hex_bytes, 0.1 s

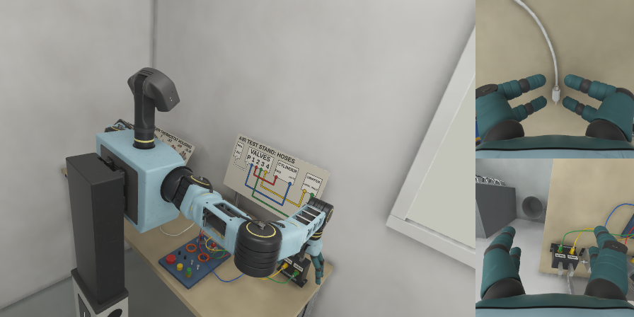R 307 638 672, -1 100 0, -86 0 50, 112, tips 19 -66 131, 19 66 131, -19 66 131, -19 -66 131. L -245 827 1122, 0 100 0, -99 0 17, 22, tips 19 19 109, 19 -19 109, -19 -19 109, -19 19 109. Base. Camera 856, 6 39 92, 99 -15 0

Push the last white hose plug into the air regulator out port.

800800800800800800014800800800800800800800800800800800800800800800800800800CDA800800800800800800800800800800800800800800800
